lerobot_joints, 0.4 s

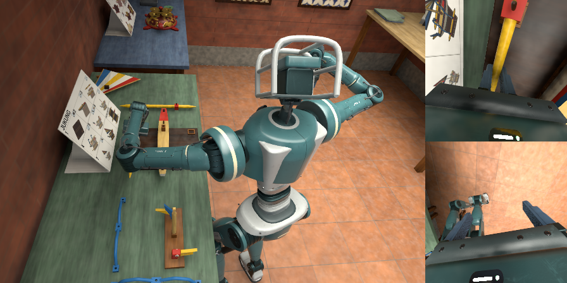R joints 46 89 -18 125 -73 113 -141, 295 -380 291, 0 0 -100, 0 -100 0, 110. L joints 61 51 -67 81 -118 87 5, 528 373 45, 7 17 -98, -38 -91 -18, 17. Torso joints 395. Base. Camera -467 605 1062, 59 -40 -70, -48 -87 9
{"right_j1.pos": 46.4, "right_j2.pos": 89.2, "right_j3.pos": -18.1, "right_j4.pos": 125.5, "right_j5.pos": -73.1, "right_j6.pos": 113.0, "right_j7.pos": -140.6, "right_grip.pos": 100, "left_j1.pos": 60.9, "left_j2.pos": 50.7, "left_j3.pos": -67.5, "left_j4.pos": 80.7, "left_j5.pos": -118.1, "left_j6.pos": 87.0, "left_j7.pos": 4.7, "left_grip.pos": 15, "t1.pos": 395.1, "forward.pos": 0.0, "left.pos": 0.0, "turn_left.pos": 0.0}

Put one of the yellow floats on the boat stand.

{"right_j1.pos": 46.3, "right_j2.pos": 89.3, "right_j3.pos": -18.1, "right_j4.pos": 125.5, "right_j5.pos": -73.1, "right_j6.pos": 113.0, "right_j7.pos": -140.7, "right_grip.pos": 100, "left_j1.pos": 60.7, "left_j2.pos": 50.5, "left_j3.pos": -67.7, "left_j4.pos": 80.4, "left_j5.pos": -118.5, "left_j6.pos": 86.7, "left_j7.pos": 4.7, "left_grip.pos": 0, "t1.pos": 395.2, "forward.pos": -0.1, "left.pos": -0.1, "turn_left.pos": 0.0}
